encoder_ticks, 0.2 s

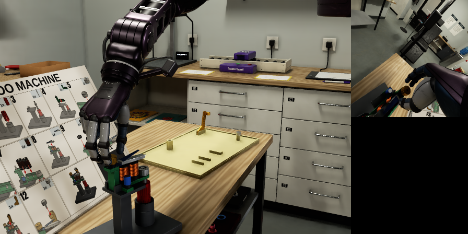R joints 72 19 -101 85 64 -37 16, 500 75 173, -1 -1 -100, 49 87 -1, 33, tips 12 17 104, 20 62 105, 5 62 105, -8 34 52, -18 33 47. Torso joints 888. Base. Camera 435 683 402, -6 -96 -27, -100 7 0
2869,2260,894,3014,2777,1630,2226,33,12,17,104,20,62,105,5,62,105,-8,34,52,-18,33,47,888,0,0,2048

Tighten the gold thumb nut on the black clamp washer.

2869,2241,912,2908,3113,1622,1732,33,13,16,104,20,63,105,5,62,105,-8,33,54,-17,32,48,888,0,0,2048
